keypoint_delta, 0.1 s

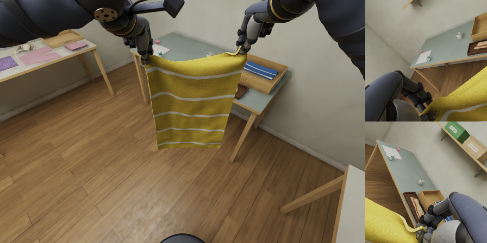R 163 184 417, 0 98 21, 0 -21 98, 0, tips 19 44 123, 25 54 125, 7 51 123, -10 43 56, -22 42 51. L -99 209 416, 0 98 21, 0 21 -98, 1, tips 17 -41 122, 23 -58 126, 5 -56 124, -10 -43 56, -22 -42 51. Base. Head 0 49. Camera 802, 0 75 66, 100 0 0

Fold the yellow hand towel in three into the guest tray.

R500501503501500500501500500t499520490i496488495m499493496r500500500l500500500 L500501503500499504500501496t501481491i498514495m500510495r500500501l500500500 B539500486
